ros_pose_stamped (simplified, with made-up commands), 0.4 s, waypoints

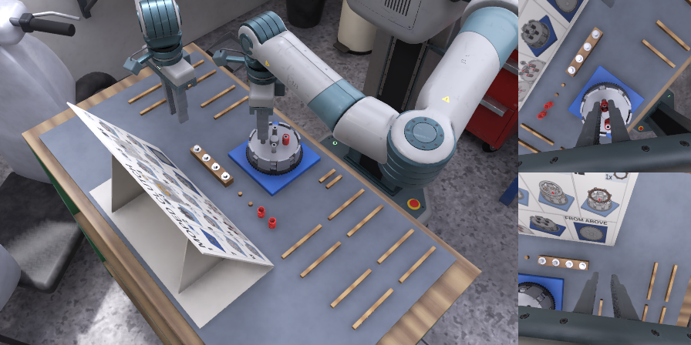R 615 -166 111, 0 0 -100, -2 -100 0, 26. L 506 8 113, 0 0 -100, -71 -71 0, 16. Camera 976 531 909, -39 -45 -81, -75 66 -1
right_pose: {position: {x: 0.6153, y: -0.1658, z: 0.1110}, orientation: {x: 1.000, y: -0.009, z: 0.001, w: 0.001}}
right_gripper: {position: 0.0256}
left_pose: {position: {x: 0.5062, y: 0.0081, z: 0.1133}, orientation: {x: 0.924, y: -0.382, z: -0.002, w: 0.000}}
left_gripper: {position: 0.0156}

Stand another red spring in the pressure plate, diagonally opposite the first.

right_pose: {position: {x: 0.6152, y: -0.1657, z: 0.1110}, orientation: {x: 1.000, y: -0.008, z: 0.001, w: 0.001}}
left_pose: {position: {x: 0.5059, y: 0.0075, z: 0.1026}, orientation: {x: 0.924, y: -0.382, z: -0.002, w: 0.000}}
left_gripper: {position: 0.0087}
